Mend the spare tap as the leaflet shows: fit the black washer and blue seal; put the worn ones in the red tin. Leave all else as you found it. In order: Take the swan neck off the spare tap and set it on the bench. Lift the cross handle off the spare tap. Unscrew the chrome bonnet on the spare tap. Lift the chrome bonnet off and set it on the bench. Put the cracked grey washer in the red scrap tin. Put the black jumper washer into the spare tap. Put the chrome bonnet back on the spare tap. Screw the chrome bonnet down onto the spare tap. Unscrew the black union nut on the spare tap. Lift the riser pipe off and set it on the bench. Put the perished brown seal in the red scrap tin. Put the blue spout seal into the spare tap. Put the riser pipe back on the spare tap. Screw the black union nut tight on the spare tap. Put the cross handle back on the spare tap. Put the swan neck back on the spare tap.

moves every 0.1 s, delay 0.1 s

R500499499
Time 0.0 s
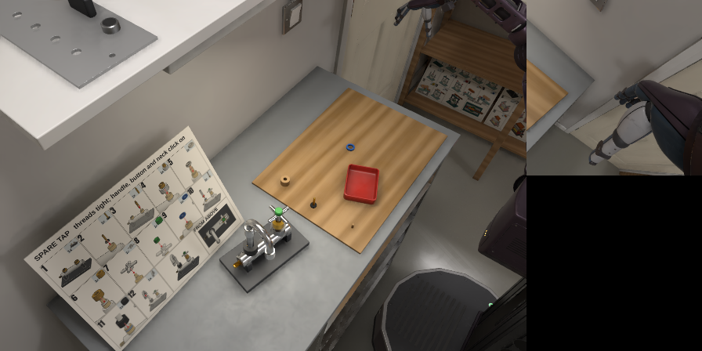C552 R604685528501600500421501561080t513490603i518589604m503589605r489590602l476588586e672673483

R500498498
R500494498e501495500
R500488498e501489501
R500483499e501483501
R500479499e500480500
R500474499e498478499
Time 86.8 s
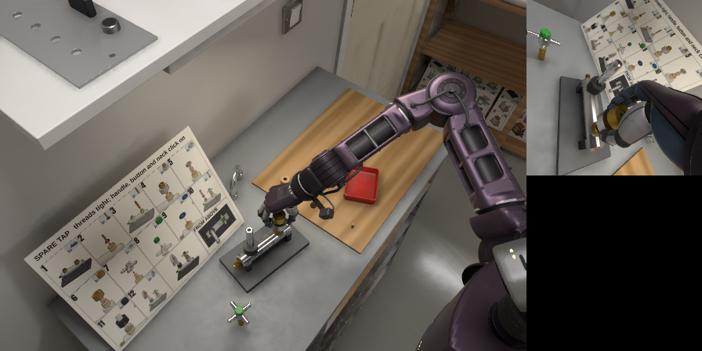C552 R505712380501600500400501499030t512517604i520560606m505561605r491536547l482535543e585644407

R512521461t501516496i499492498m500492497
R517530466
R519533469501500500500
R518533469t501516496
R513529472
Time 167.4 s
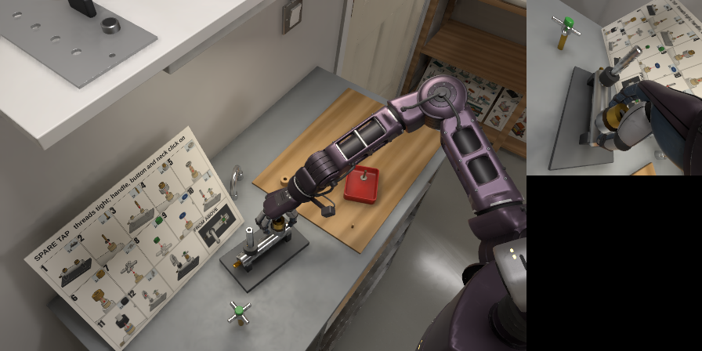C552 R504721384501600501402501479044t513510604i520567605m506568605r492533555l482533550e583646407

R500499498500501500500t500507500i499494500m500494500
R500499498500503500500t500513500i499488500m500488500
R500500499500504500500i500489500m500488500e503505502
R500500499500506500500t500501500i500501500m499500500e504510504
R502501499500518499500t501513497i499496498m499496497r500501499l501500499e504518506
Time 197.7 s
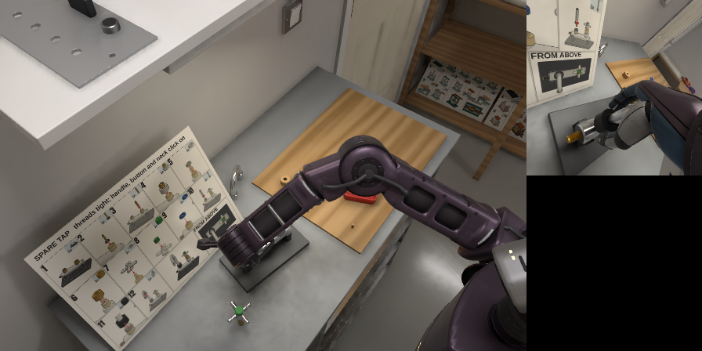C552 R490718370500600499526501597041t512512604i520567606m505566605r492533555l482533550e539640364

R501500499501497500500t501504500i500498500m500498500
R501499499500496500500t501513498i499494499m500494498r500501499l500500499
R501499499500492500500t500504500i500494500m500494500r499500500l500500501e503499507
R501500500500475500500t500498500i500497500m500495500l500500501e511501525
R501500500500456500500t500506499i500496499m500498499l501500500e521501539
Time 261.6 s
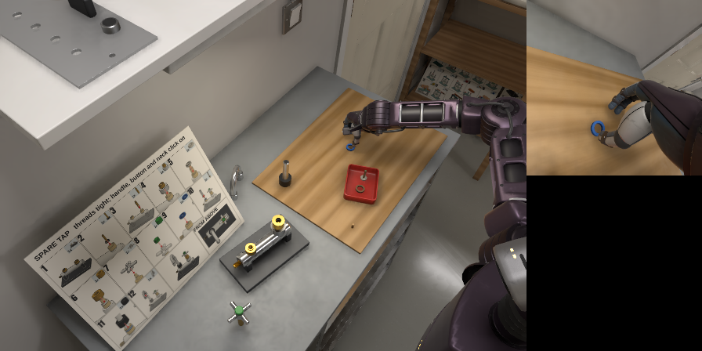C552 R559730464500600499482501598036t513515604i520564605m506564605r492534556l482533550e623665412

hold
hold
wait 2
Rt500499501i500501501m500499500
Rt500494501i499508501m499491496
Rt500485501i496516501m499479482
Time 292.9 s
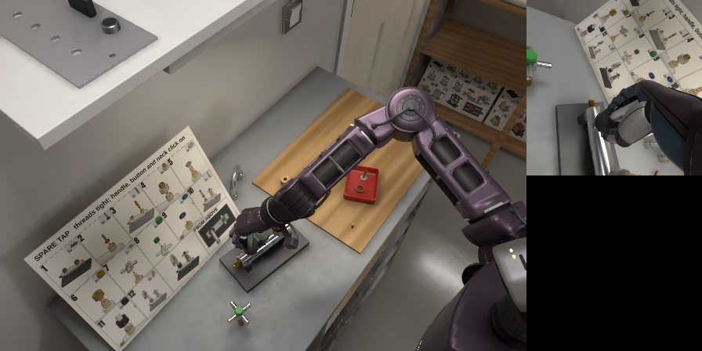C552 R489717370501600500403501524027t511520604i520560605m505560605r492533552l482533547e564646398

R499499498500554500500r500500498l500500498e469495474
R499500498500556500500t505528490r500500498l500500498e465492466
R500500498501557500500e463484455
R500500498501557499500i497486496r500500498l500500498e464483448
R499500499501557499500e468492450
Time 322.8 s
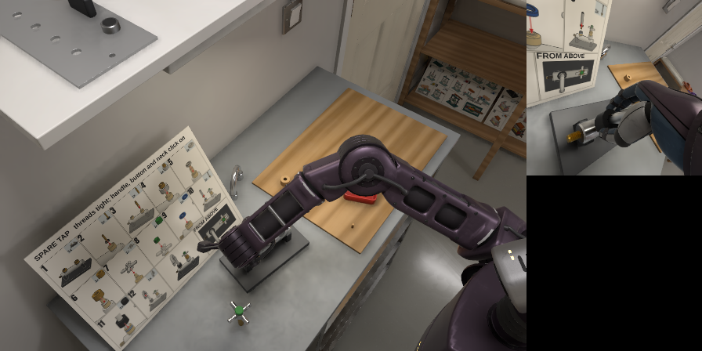C552 R489718370501600500517500598028t513519604i521558606m505560606r492534548l482534544e539639364

R500499499499445500500t498495500i500504500m500505500
R501500499499442500500t499493499i499508499m500507499r500500502l500499503e530497540
R501500498499441500500t499494500i499506500m500504500r500499505e535510548
R501499498499442500500t500498500m500501500
R500499499499442501500l500500501
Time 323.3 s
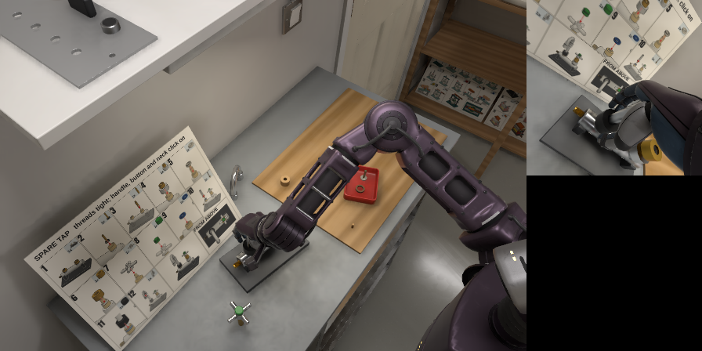C552 R489718370502600500427502568043t512511604i520567605m505567606r492534551l482533546e553640385

R501500498500444501500i500499500r500500502l500500501
R501500498500452501500t501501500l500500501
R500499498499461500500r500500502l500500501
R499499499499466500500l501500503e509506508
R499498499500474501500
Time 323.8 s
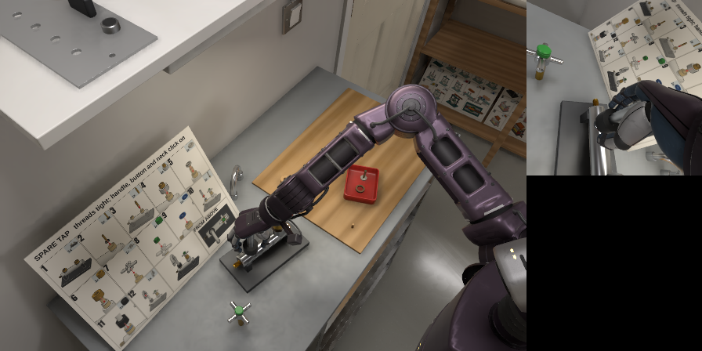C552 R488718370502600501401502488042t513512604i520566606m505566606r492533554l482533548e565642397

R500499500500487501500l500500501
Rl500500501
hold
hold
R500500498500501500500t500512501i500488500m500488500
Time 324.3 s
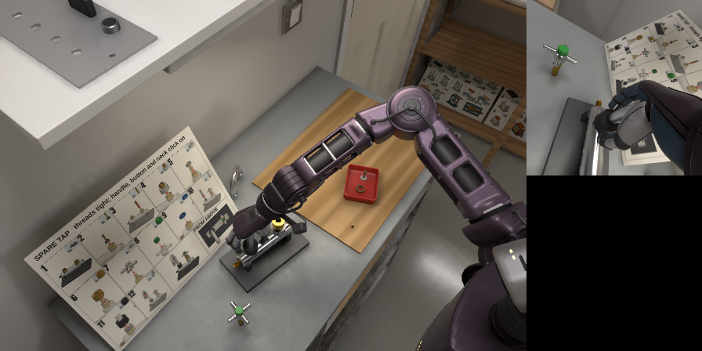C552 R488718370501600501404501471042t513512604i520566606m505566606r492533555l482533550e566645399

R501500498500503501500t500512501e502502502
R501499498500504501500t500503499i499498499m500498499e502504503
R501500498500506500500t501512497i498496498m500496497r500501499l500500498e501504502
R501500498500517499500t503523493i498490497m500490495r500500498e500506502
R500499498500530499500t504529490i498485496m499486494r500500497e498513503
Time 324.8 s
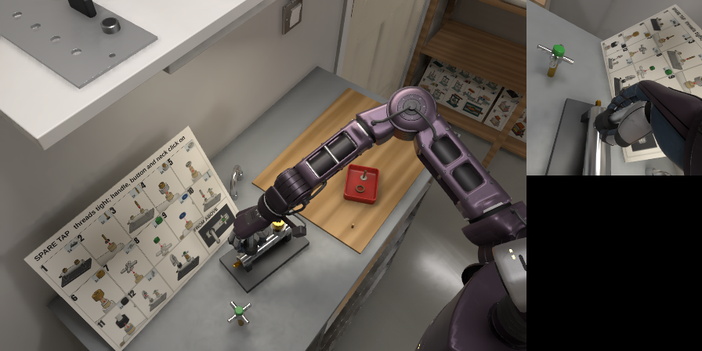C552 R488718370501600501402501480029t512518604i520560605m505560605r492534554l482533549e567646400

R499499499501538501500l501500498
R500499499501545501500t504528490i498484496m499484495r500500498
R500499499500552501500r500500498l500500498
R499499498500556500500r499500498l500500498e466487469
R500500499501557500500r499500498e461476456
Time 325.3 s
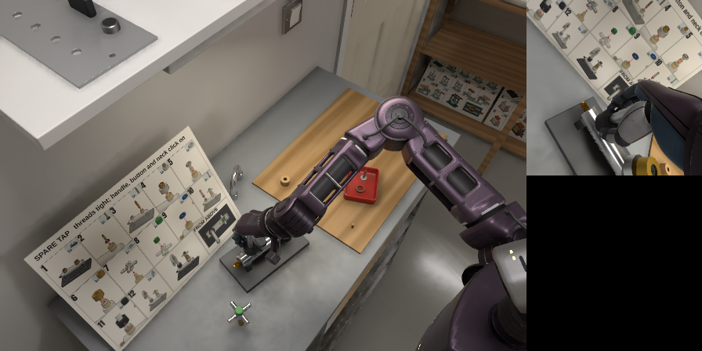C552 R489718370501600499417501556027t513519604i520559605m504559605r492534551l482533547e561650397

R500500499501556499500e462472447
R500499499501556500500t502529489r500501498l500500498e466484449
R500499499501556500500e471494452
R501500499500553500500e474496450
R501499499500533500500e484496465
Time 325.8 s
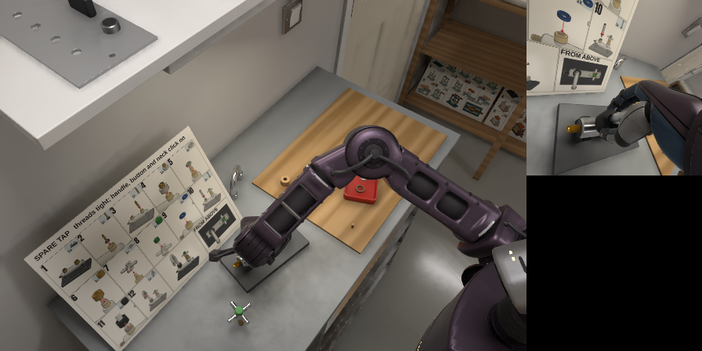C552 R489718370501600499505501600027t512519604i520558605m504559605r492534548l482533544e543641372

R501499498500512500500
R501499499
Rt503526491i499487496m500486494r500501499l500501499
Rt503523492i499488496m501488495
Rt502514496i499493498m501492497
R500499499500498500500t500504500i499498500m500498500l500499501
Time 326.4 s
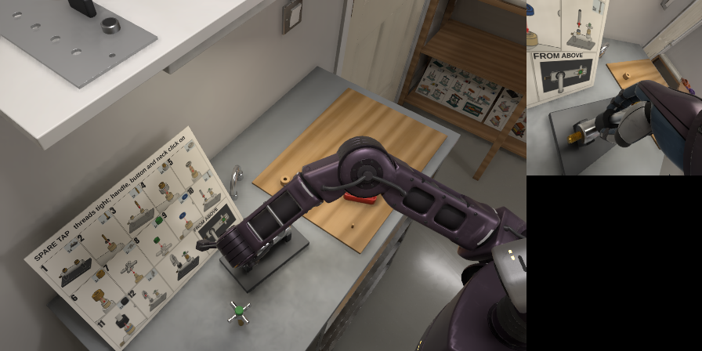C552 R489718370501600499525501597027t512519604i520558605m505559605r492535547l482534543e539640364

R500500499500492500500t499499500i499501500m499501500r500499501e503499506
R501500498500472500500t500497500i500503500m499503500e512499525
R501500498500453500500t500495500i500505500m499505500e522499540
R500499499500445501500t500493500i500508500m500508500r500500502l501500503
R501500499500443501500t500496500i500505500m501505500r500501504e530498540
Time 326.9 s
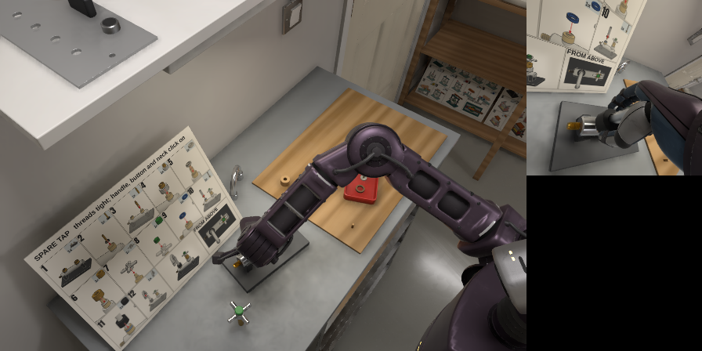C552 R489718370501600500477501597037t512514605i520564606m504564606r492534548l482533544e543639373

R501499498500444500500t501499500i500502500m501501500r500500504l501499502e534512548
R500500499499444500500i500499500r500500502l500499502
R500501501499443500500r500500502
R501501500500446500500
R501500499500455500500r500500502l500500501
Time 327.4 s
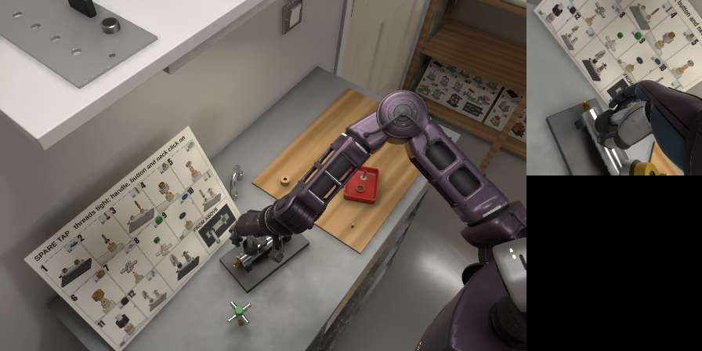C552 R488718370501600500405501530042t513512605i520567606m505566606r492534553l482532548e560642394

R501499499500463500500
R500499499499468500500r500500502l501500501
R499499500499476501500
R499499500500488501500r500499501l500501501
hold
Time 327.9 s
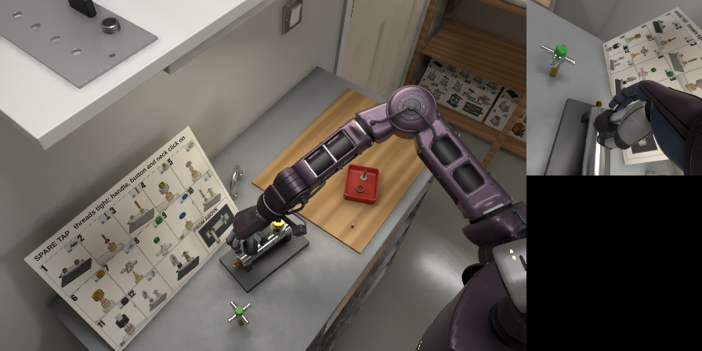C552 R488718370500600500404501472042t513512605i520567606m505566606r492534555l483532549e566644399

hold
R500500498
Rt500512500i500488500m500488500e501504502
R500500499500502500500
R501500499500504500500t500504499i500498499m500497499e501504502
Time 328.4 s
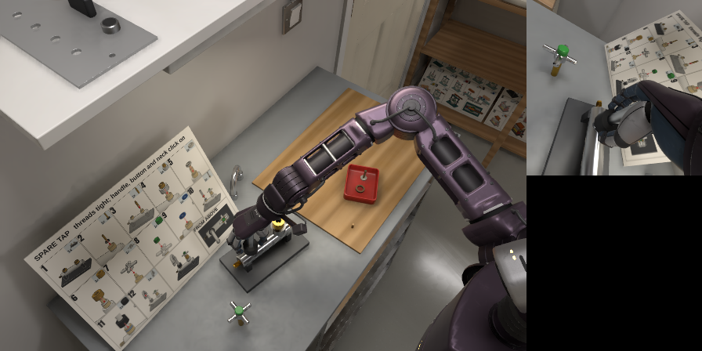C552 R488718370501600501404501472031t513517605i520560606m505560606r492533556l482533550e566645399

R500500498500504500500t501512497i499497498m500496497r500501498l500500499e501504502
R501500498500511499500t502523493i499491497m500491495r500500497l501500498e501505502
R501500498500523499500t503528490i498487496m500487494e500509503
R500500498501533500500r500500498l501500498e496512502
R499499499501540501500t504527490i498485496m499484494r500500498l500500498
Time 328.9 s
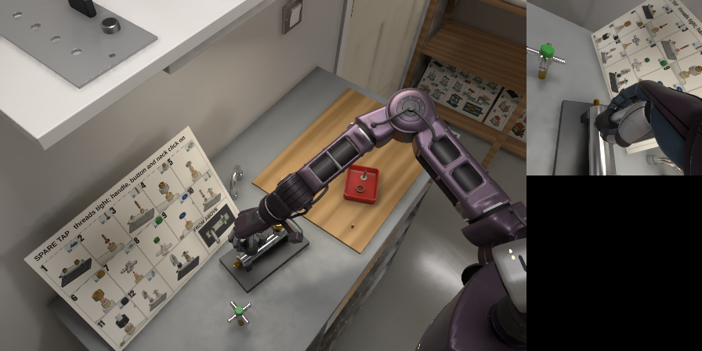C552 R488718370502600500400502497027t512520604i520559605m506560605r492533553l483533548e567648400

R499499499500549501500r500500498l500500498
R499499499500554501500m499484495r500500498l500500498e470494476
R500499498500556500500t503528490m500485495r500500498e464483464
R500499498501557500500r500500498l500501498e462474452
R500499498501557499500e463474444
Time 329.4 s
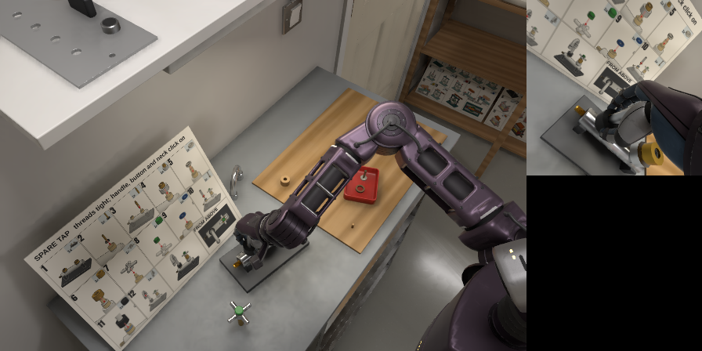C552 R489718370501600499445501584027t512519604i520558605m505559605r492533550l482533545e551644386

R500499499501557500500e467487449
R501500499501557500500r499501499l500501499e471494449
R501499498500547500500e477496453
R500498498500525500500
hold
